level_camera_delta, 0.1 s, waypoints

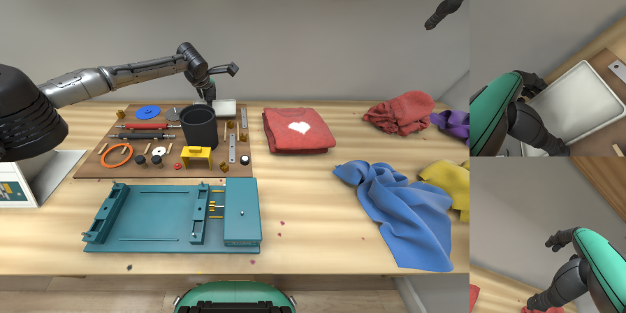R 327 22 370, 9 86 50, 15 -50 85, 86, tips 15 -4 125, 24 97 126, 6 97 126, -10 40 66, -21 39 59. L -91 337 544, -1 100 2, -1 2 -100, 95, tips 15 11 124, 21 -99 124, 4 -100 125, -13 -100 122, -27 -92 108. Base. Head 0 34. Camera 374, 0 76 65, 100 0 0

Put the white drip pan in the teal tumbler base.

R499500501500499500501t500500500m500500500r500500500l501500499 L500487500501500500486t500471504i500515502m500509500r500502500l500500500 B500500500
